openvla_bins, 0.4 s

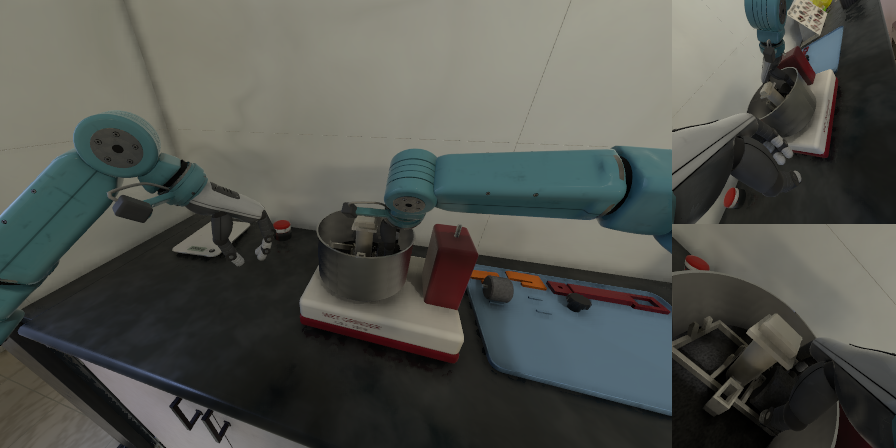R 115 63 489, 0 87 49, 26 -47 84, 53, tips 15 10 124, 22 78 125, 4 78 125. L -152 55 394, -1 87 49, -84 26 -47, 21, tips 15 -29 124, 21 -65 125, 5 -65 125. Base. Head 0 29. Camera 451, 0 -87 -49

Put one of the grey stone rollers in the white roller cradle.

128 128 127 128 128 128 153 125 97 134 129 149 132 128 141 131 128 128 128 128 128 128 57 128 128 128 128 128 128 128 128 128 128 128 128 128 128
